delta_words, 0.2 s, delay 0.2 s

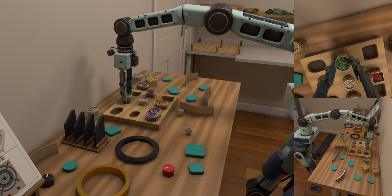R -86 429 1011, 0 100 0, 35 0 93, 44. Base. Camera 496, 0 41 91, 100 0 0

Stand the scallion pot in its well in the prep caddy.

R down 9 close 8
